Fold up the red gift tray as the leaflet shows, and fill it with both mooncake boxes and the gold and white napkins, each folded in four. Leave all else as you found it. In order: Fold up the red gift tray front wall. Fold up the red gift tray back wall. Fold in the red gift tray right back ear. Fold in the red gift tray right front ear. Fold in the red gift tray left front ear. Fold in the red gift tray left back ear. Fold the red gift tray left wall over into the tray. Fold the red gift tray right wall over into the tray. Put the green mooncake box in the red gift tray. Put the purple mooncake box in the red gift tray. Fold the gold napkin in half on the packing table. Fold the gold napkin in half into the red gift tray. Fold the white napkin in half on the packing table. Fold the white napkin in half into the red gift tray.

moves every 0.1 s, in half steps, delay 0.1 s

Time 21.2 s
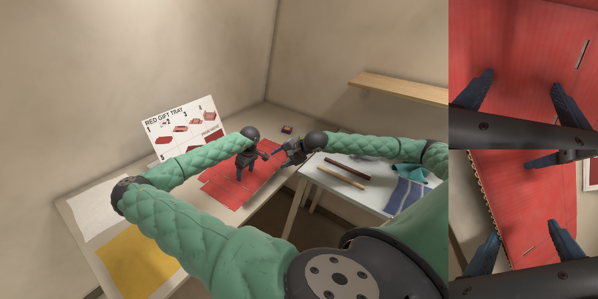C536 R567664456451578540439437548067e719632433 L530680445499600500432500426080e439626358

R479492514
R481494512
R483496513
R483498511
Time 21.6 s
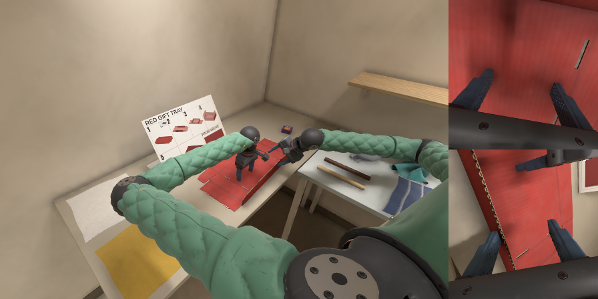C536 R564663458451578540439437548067e716632435 L530680445499600500432500426080e439626358

R483500511
R485502511
R487502509
hold
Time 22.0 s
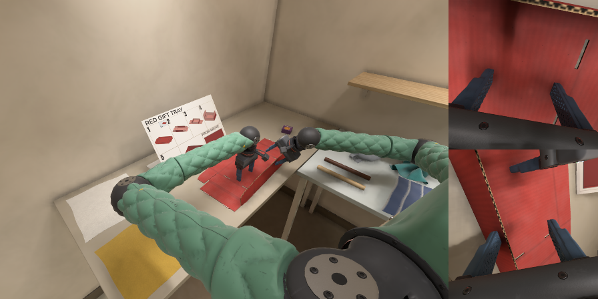C536 R562663460451577540439437548067e714633436 L530680445499600500432500426080e439626358

hold
hold
R504498496
R511496489
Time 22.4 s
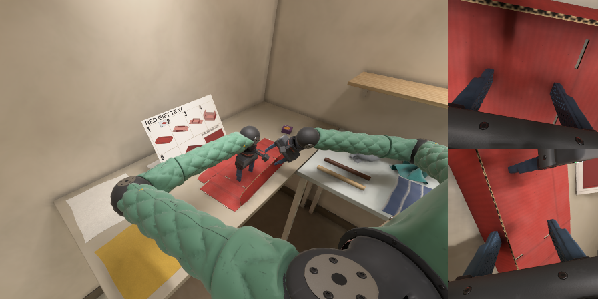C536 R561664461451577540440437548066e713633436 L530680445499600500432500426080e439626358

R517496485
R519496484
R518498481
R515500483
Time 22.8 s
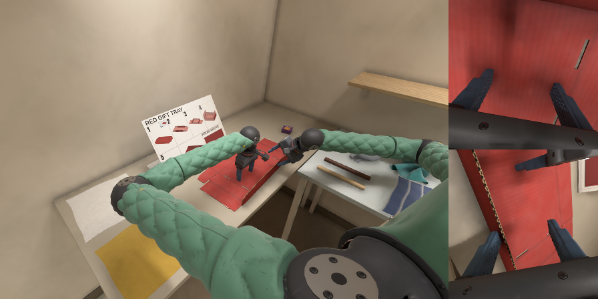C536 R565663458451577540440436548067e717632434 L530680445499600500432500426080e439626358

R509502489
hold
hold
hold
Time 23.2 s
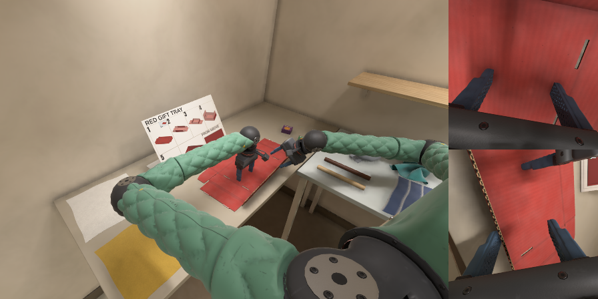C536 R567664456451577540440436548066e719632433 L530680445499600500432500426080e439626358

R507500493
R513504487
R515508485
R513510487
R507508491
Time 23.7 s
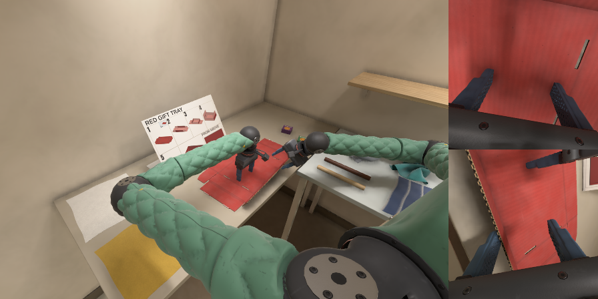C536 R569665454451577541440436548066e721632431 L530680445499600500432500426080e439626358

hold
hold
hold
R492490505
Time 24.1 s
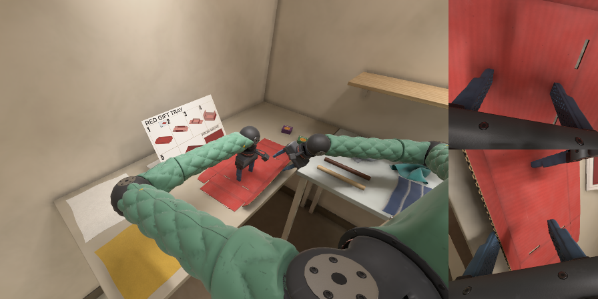C536 R570666453451577541440436548066e722632431 L530680445499600500432500426080e439626358

R485484511
R476482518
R472484520
R470490522
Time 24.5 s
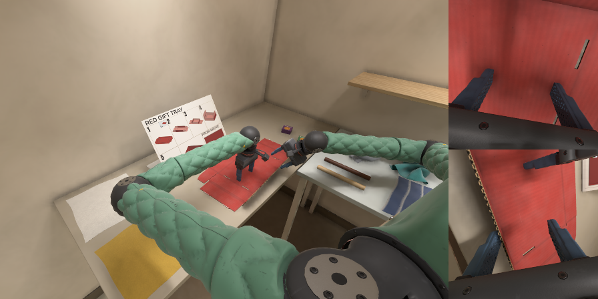C536 R567664456451577540440436548067e720632432 L530680445499600500432500426080e439626358

R468494521
R470500522
R470504522
R472510520
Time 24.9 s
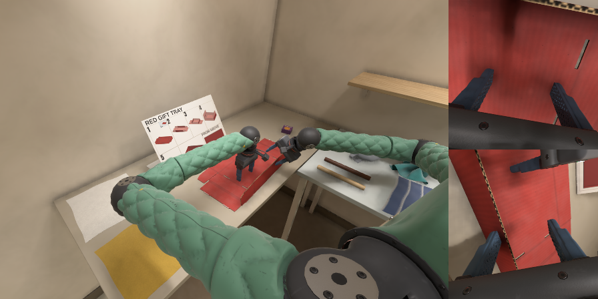C536 R561664460451577540440437548067e714634436 L530680445499600500432500426080e439626358

R474514518e475510510
R477516516
R481518512
R483518511
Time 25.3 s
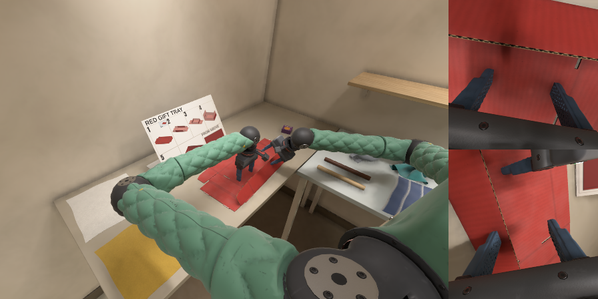C536 R557666464451577540440437548067e709635438 L530680445499600500432500426080e439626358

R485518509
R485520509
R485522509
R485524509
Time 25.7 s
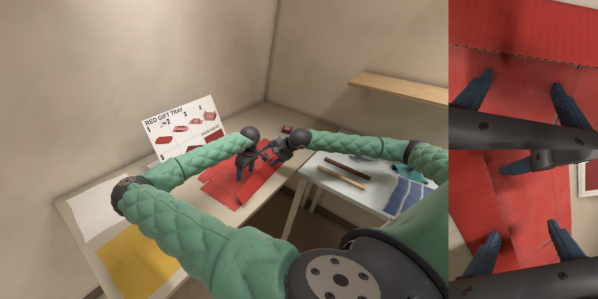C536 R556668465452578540439437549066e707636438 L530680445499600501432500426080e439626358

R487526509
R487526509
R487526509
hold
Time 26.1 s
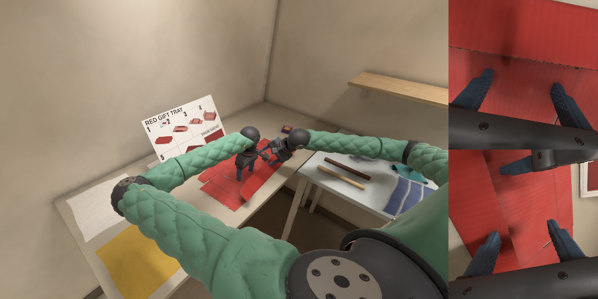C536 R555669465452579539439438549066e706636438 L530680445499600501432500426080e439626358

hold
hold
hold
hold
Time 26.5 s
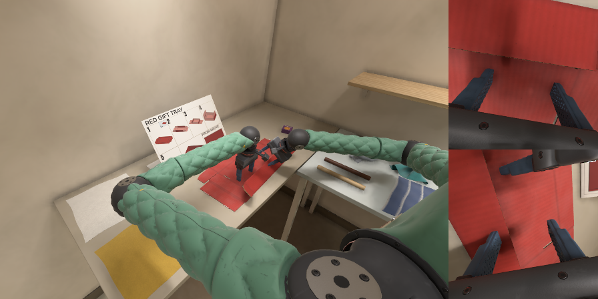C536 R555670465452579539439438549066e706637438 L530680445499600501432500426080e440626358

hold
R492516503
hold
hold
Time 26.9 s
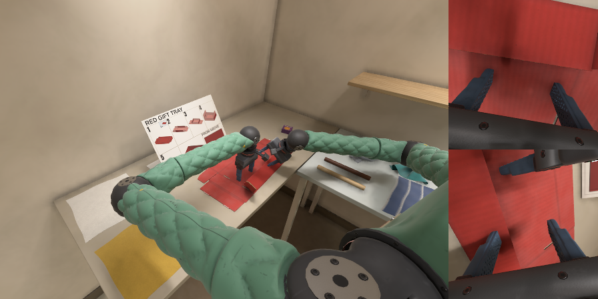C536 R555671466452578539439438549066e706637438 L530680445499600500432500426080e439626358

hold
hold
hold
hold
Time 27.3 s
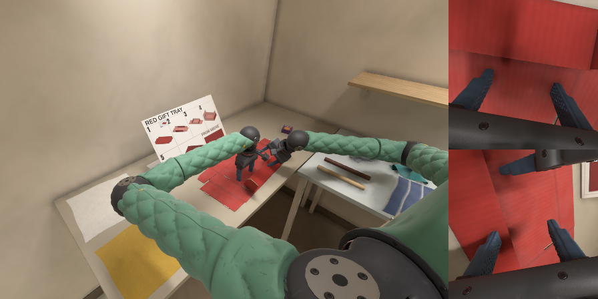C536 R554671466452578540439437549066e706637438 L530680445499600500432500426080e439626358

hold
R498498500
R502488496
R507482493
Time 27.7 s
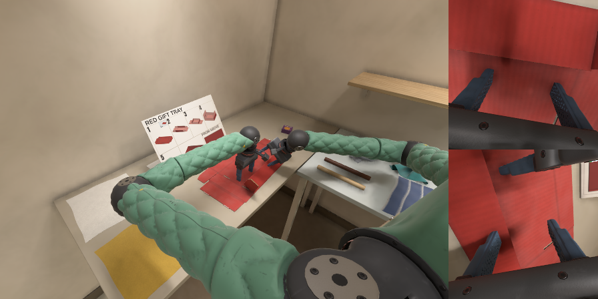C536 R555670466451578540439437549066e706637438 L530680445499600500432500426080e439626358

R509480489
R513476485
R518476481
R522480480
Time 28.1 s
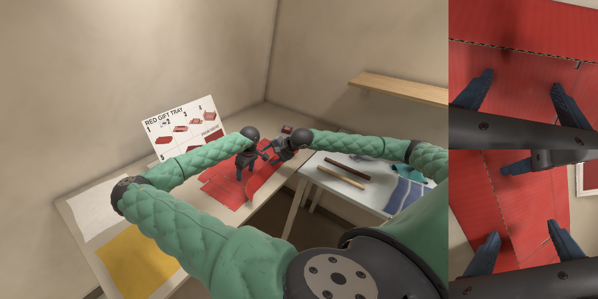C536 R557666464451577540440436548066e709635438 L530680445499600500432500426080e439626358

R526484476
R528488474
R528494474
R528500474
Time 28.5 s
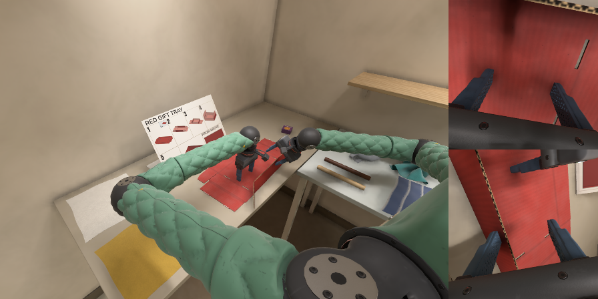C536 R563663459451577541440436548066e714633436 L530680445499600500432500426080e439626358

R526504476
R522508480
R517508483
R511506489
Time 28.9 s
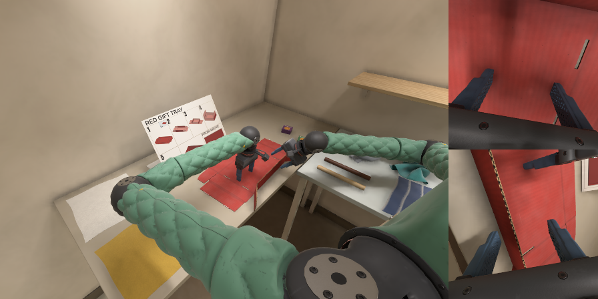C536 R568665455451577541440436548066e720632432 L530680445499600500432500426080e439626358

hold
hold
R498498498
R498492498
R500458496
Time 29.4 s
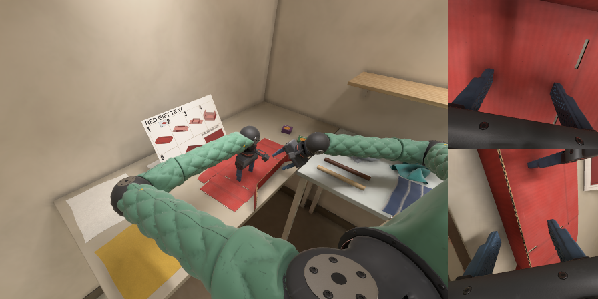C536 R569665454451577541440436548066e722632431 L530680445499600500432500426080e439626358

R498428498498500498506
R474440518491500489500
R449480540484500479512
R429506556480500474500e382496565
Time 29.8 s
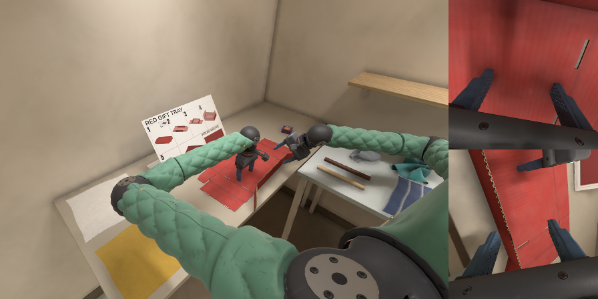C536 R568656455453579539438439550072e718628435 L530680445499600501432500426080e439626358

R427512560480500474505e383496559
R431514559480500474500
R431514555480500474507
R431516555482500476500
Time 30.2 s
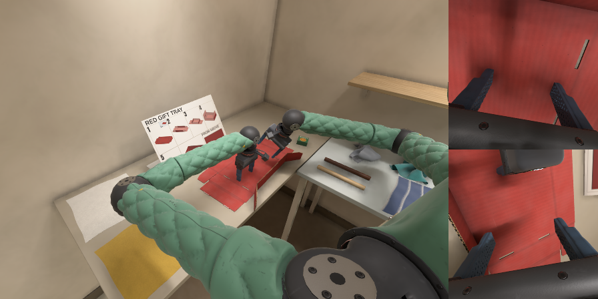C536 R553658468468591526429459557083e695627447 L530680445499600500432500426080e439626358

R427516554480500474509
R428520546480502474500
R422524540480502472509
R421532532480500472500
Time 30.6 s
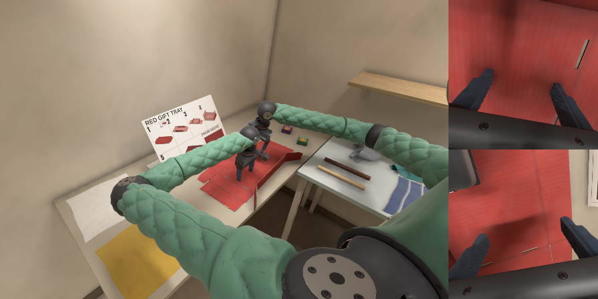C536 R539662479486598511423482562099e670626454 L530680445499600500432500426080e439626358

R426540524482500474500
R447560512487500483500
R468574499495500492500
R490556495
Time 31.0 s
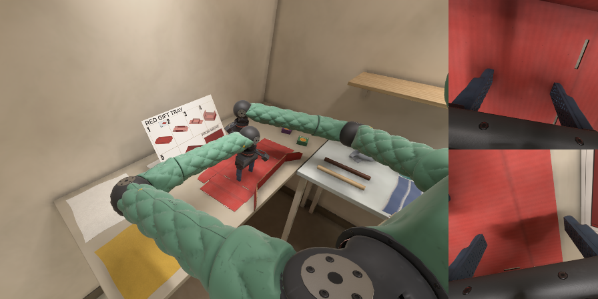C536 R525671484503600498422503563108e646626456 L530680445499600500432500426080e439626358

R498522498500500500500
R500498500
hold
hold
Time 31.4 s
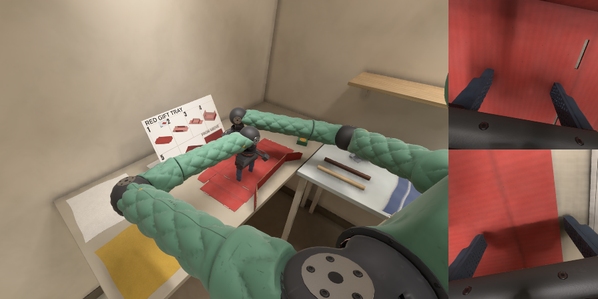C536 R523679484504600497422505563108e643630455 L530680445499600500432500426080e439626358

hold
hold
R502498498
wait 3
R500504500
R500510500
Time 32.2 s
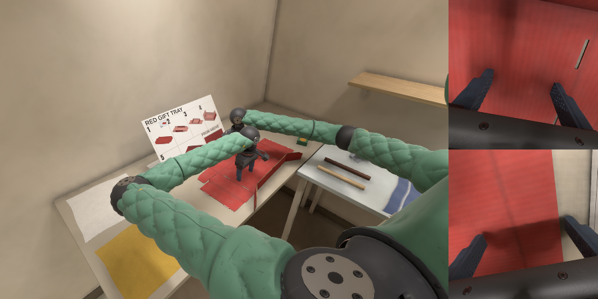C536 R523679484504600497422505563108e643630455 L530680445499600500432500426080e439626358

R500512498
R500510498
R502504496
R506502495
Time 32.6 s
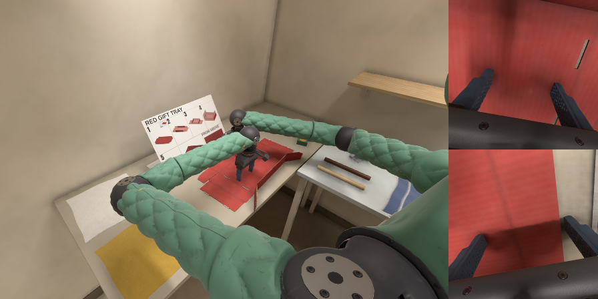C536 R523681484504600497422505563108e643631454 L530680445499600500432500426080e439626358

R506502495
R509502493
hold
R507502493
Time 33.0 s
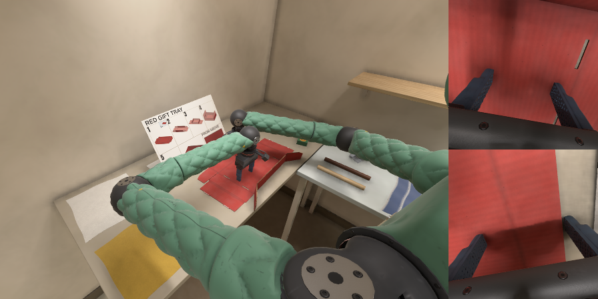C536 R524681484503600498422504563109e645631454 L530680445499600500432500426080e439626358

hold
hold
R504498494
R504494496
R504490496
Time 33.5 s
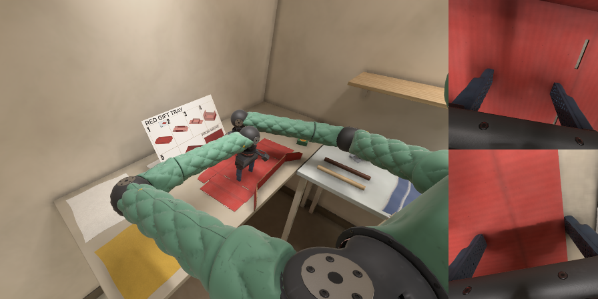C536 R524681483503600498422503563109e645631454 L530680445499600500432500426080e439626358

R504488496e490492501
R504488494
R504488494
R504486494
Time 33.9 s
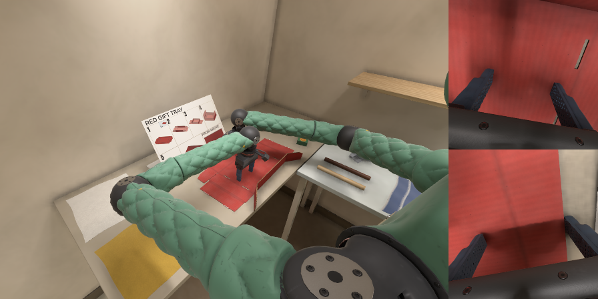C536 R524680483504600498422504563109e645629455 L530680445499600500432500427080e439625358

R504484494
R506484497
R504484496
R504482496
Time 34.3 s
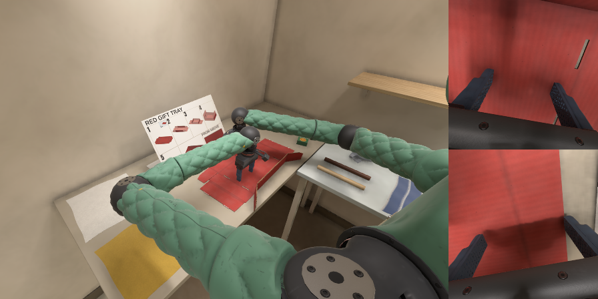C536 R525677482504600497422505563108e646629455 L530680445499600500432500427080e439626358

R504484496
R504484494
R506484495
R506486495
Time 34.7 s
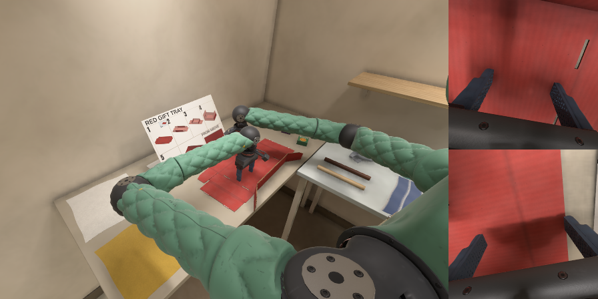C536 R526674482504600497422505563108e647628455 L530680445499600500432500427080e439626358

R506488495
hold
hold
hold
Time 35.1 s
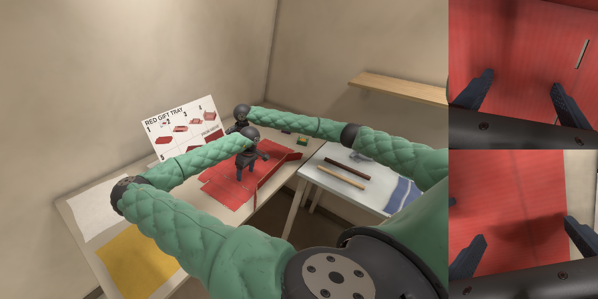C536 R527672481504600497422505563108e648627456 L530680445499600500432500427080e439626358

R492508505
R483520511
R481530512
R487530509
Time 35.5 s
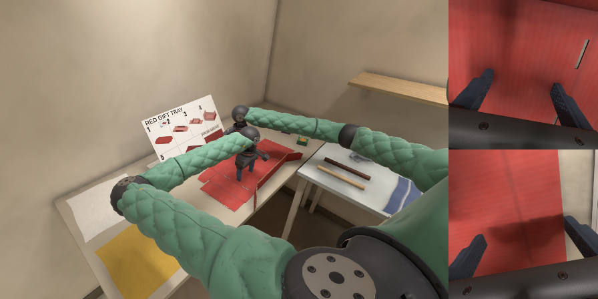C536 R525675482504600497422505563108e646628455 L530680445499600500432500427080e439626358

R494524505
R498518502
R500512498
R502510498
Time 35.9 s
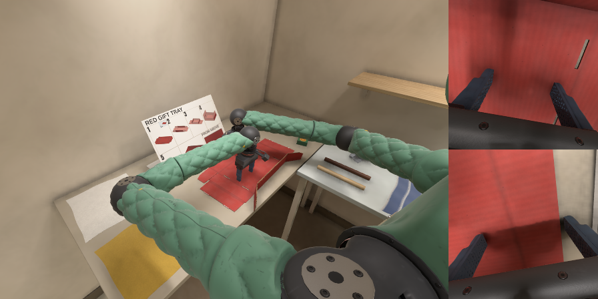C536 R523680484504600497422505563108e644630454 L530680445499600500432500427080e439626358

R504504496
R506502495
R509502493
R511502491
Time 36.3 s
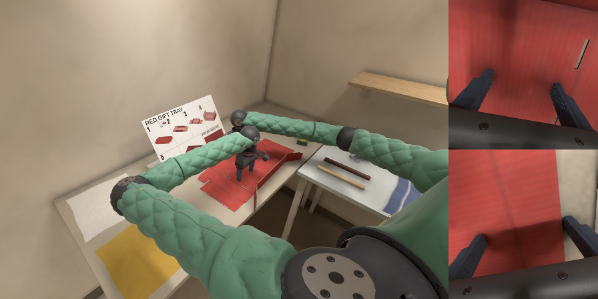C536 R524681483503600498422504563109e645631454 L530680445499600500432500427080e439626358

R511502491
R509502493
hold
hold
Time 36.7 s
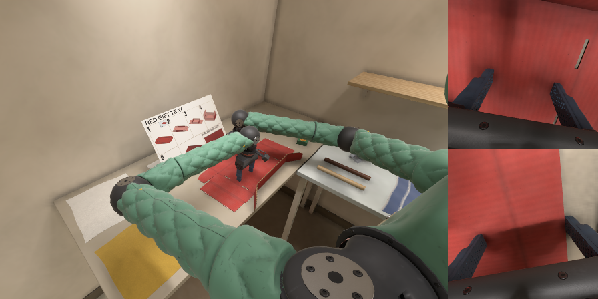C536 R524681483503600498422503563110e646631454 L530680445500600500432500427080e439626358

R507498493
R507496493
R507492493
R504490494
R504488494
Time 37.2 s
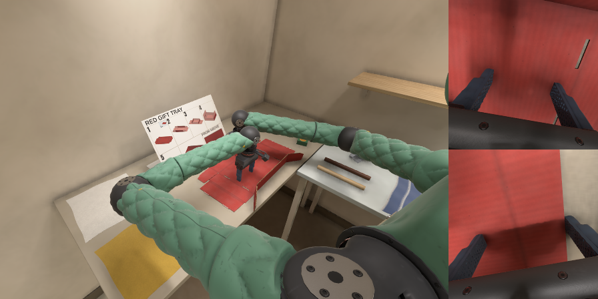C536 R525681483503600498422504563110e646631454 L530680445500600500432500427080e439626358

R504488494
R505486492
R505486492
R507486493
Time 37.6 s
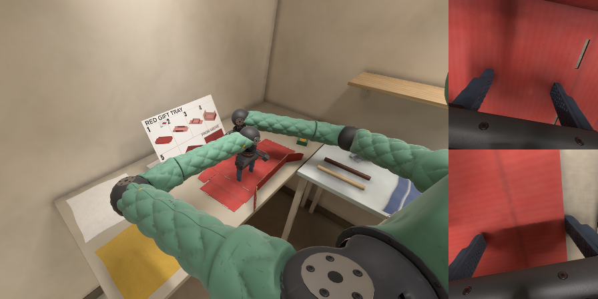C536 R525679483504600498423504563110e646630455 L530680445500600500432500427080e439626358

R507486493
R505488492
hold
hold
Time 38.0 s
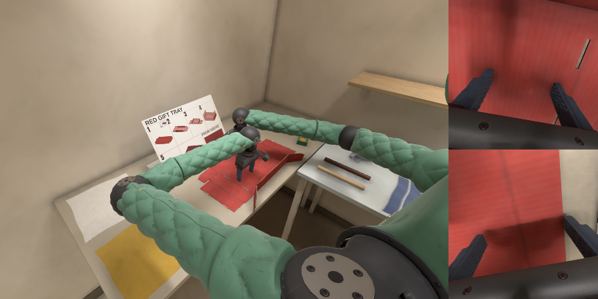C536 R526677482504600498422504563108e647629455 L530680445500600500432500427080e439626358

hold
hold
hold
R507498513500502500497
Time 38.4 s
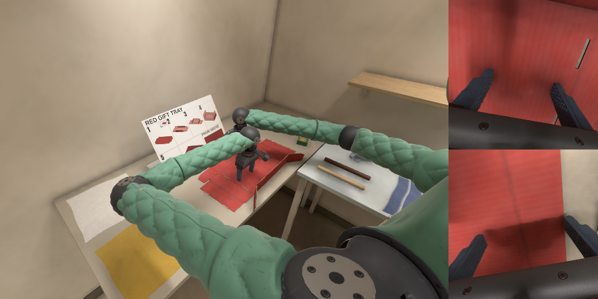C536 R526677482504600497422505563108e647629455 L530680445500600500432500427080e439626358

R512500529502502500493
R517502540502502502500
R515504535502502502497
R514512529e500500500
